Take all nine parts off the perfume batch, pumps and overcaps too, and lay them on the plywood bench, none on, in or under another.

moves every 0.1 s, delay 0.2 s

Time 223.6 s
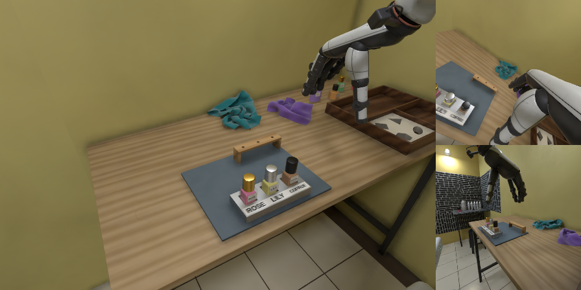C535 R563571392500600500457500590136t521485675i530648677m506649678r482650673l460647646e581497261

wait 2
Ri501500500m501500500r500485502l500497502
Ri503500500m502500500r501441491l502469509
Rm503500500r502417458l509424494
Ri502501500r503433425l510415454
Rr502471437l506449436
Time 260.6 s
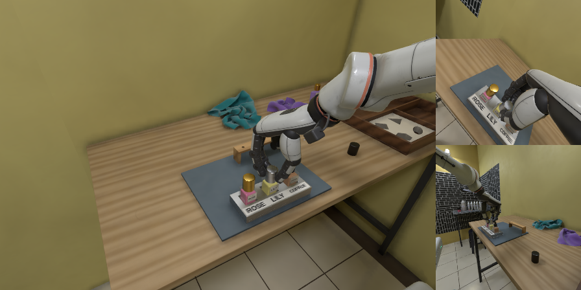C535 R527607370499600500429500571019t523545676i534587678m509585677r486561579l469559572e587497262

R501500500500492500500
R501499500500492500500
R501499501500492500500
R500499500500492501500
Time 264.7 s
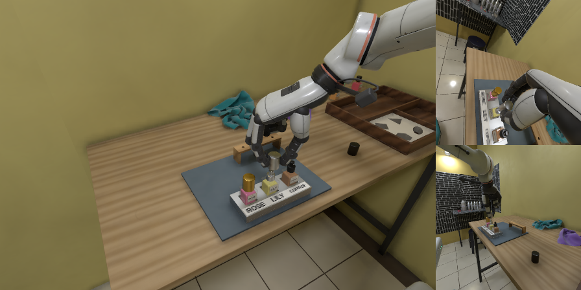C535 R528596370500600500402500520019t521545676i534586678m509586677r486561579l469559572e582495274

R522494513499507500500
R527498516499510500500
R529500517500510500500
R530501518500510499500t502513497i499493498m499494498
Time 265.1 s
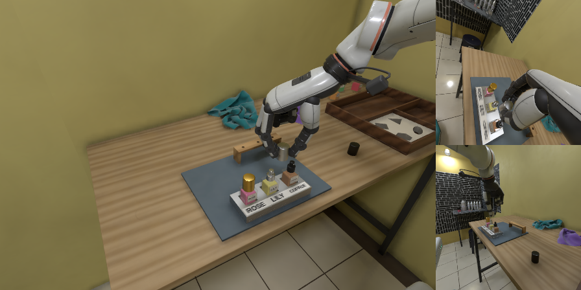C535 R534592374499600499404500527019t522545676i534586678m509586677r486561579l469559572e582495273

R529502518500510499500t502515496i498492497m499493497
R528502518501510499500t502516495
R527502517501510499500i498490497m500492497
R527503516500510499500
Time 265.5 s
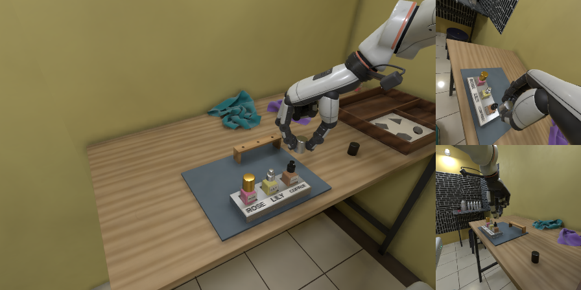C535 R547593382499600499409500541018t522546676i534586678m508585677r486561579l469559572e582495275

R527506516500510499500
R526509516500510499500t501514497i499491498m500493498
R525510517501510499500t502516496i498491497m500493497
R525511518501510499500
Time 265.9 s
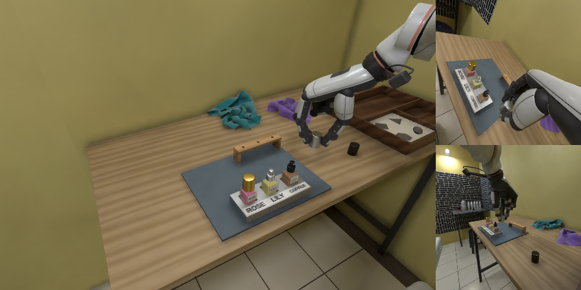C535 R559595389499600498416500555018t522546676i534585678m509585677r486561579l469559572e582495279

R526511518501510499500t502517495
R525511518501510499500
R524511518501510499500
R524511518501509499500
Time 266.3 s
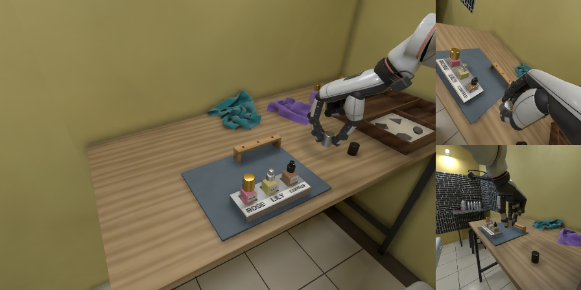C535 R570600397499600499426500567018t521545676i533585678m509585677r486561579l469559572e583496284

R525511518501509499500
R525511518501510499500
R523512516501510499500
R518516512501508499500
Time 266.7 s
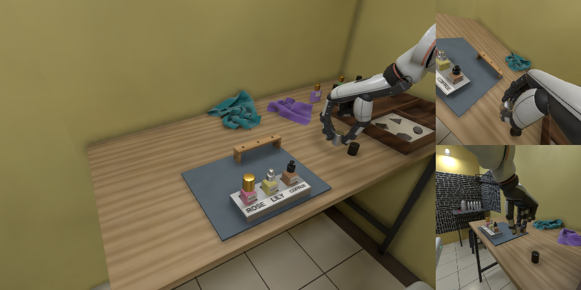C535 R581605405499600499436500577018t521545676i533585678m509585677r486561579l469559572e585497291

R512522507501506499500
R506527503501505499500
R502529501501504499500
R500524500
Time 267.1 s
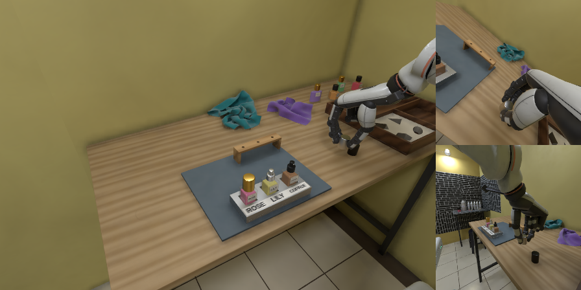C535 R588614410499600499445501584018t521545676i533585678m509585677r486561579l469559572e587498298

R499516499501501499500
R499507499
Rt501514496i499492498m500494498
R499499499500500500500t501511497i499494498m500495498
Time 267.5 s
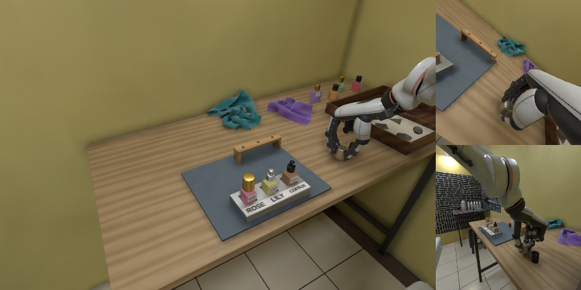C535 R589623410500600499448501586018t521545676i533585678m509585677r486561579l469559572e588499302

hold
hold
hold
hold
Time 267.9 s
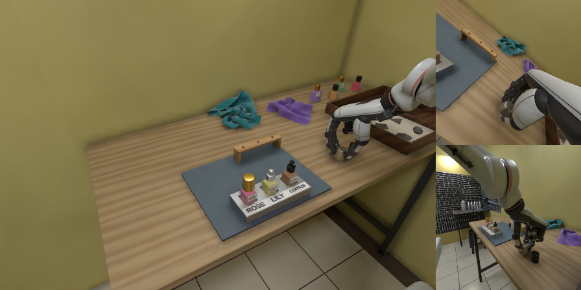C535 R589623410500600499448501586019t521545676i534586678m509585678r486561579l469559572e588499302

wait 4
R500500499
R500501499
R499501499
R499501499
R500501499
R500501500
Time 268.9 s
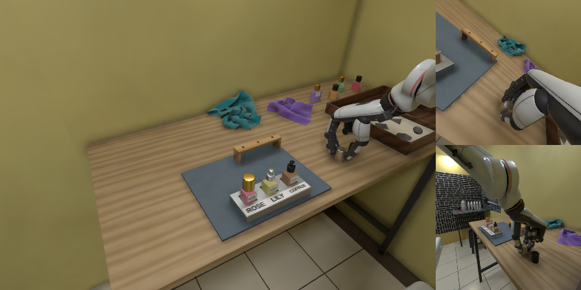C535 R589623410500600499448501586019t521545676i534586678m509585678r486561579l469559572e588499302

R500501500
R500501500
R500501499
R500501499
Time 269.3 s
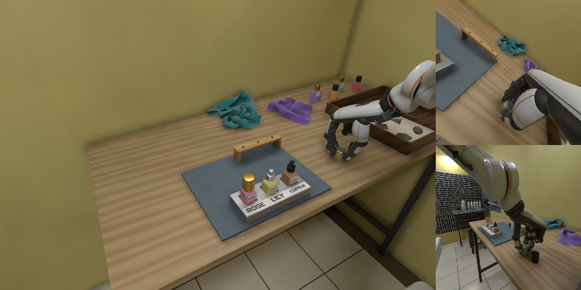C535 R588624410500600499448501586019t521545676i534586678m509585678r486561579l469559572e588499303

hold
R500499499t502513497i499492498m500494498
Rt502515496i498491497m500493497
hold
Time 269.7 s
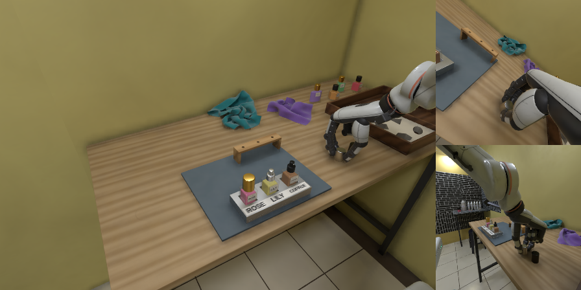C535 R588624410500600499448501586019t521545676i534586678m509585678r486561579l469559572e588499303

R500500500
hold
hold
Rt502514496i499492497
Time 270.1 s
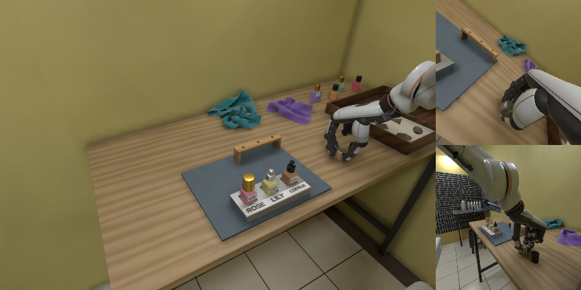C535 R588624410500600499448501586018t521545676i534585678m509585678r486561579l469559572e588499303

Rt501507498i499496499m500497499
Rt500499500i499500500m500501500
Ri500501500
Rt500499500i500502500m500502500
Rt500498500i500502500m500502500
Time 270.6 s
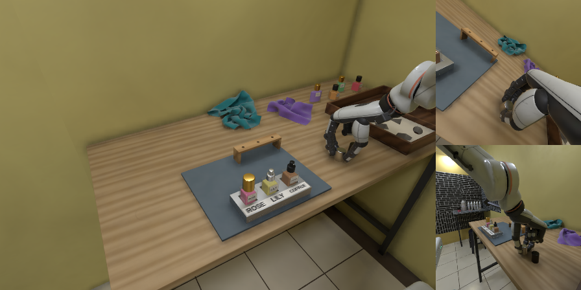C535 R588624410500600499448501586021t521544676i533586678m509586678r486561579l469559572e588499303

Rt500497500i500503500m500503500
Rt500491500i500510500m500510500r500499502l500499502
Rt500491500i500511500m500511500r500497509l501497507
Rr500498507l501498505
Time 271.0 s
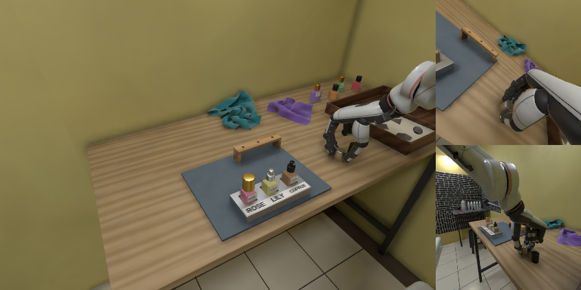C535 R588624410500600499448501586027t521541676i534590678m509590678r486561579l469559572e588500303

Rl501498507
Rm500501500r500497505l501499506
Rr500497505l501499506
Rl500500503
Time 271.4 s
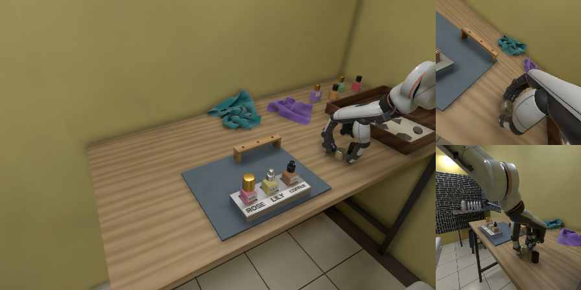C535 R588624410500600499448501586045t521533676i534600678m509600678r486558587l469556580e588500303

Rr500501502
Rr500501502
Rr500501502
R500499499
R500495499
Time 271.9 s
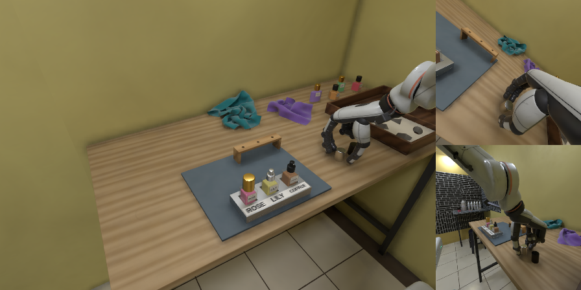C535 R588624410500600499448501586046t521533676i534600678m509600678r486556593l469556584e588500303

R500488499
R500478500
R500470499
R499468498
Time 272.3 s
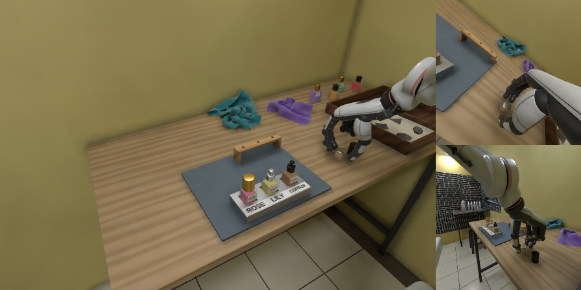C535 R588621410500600499448501586046t521533676i534600678m509600678r486557594l469556584e588499302

R497469498
R491474494
R484479489
R478485485500499500500
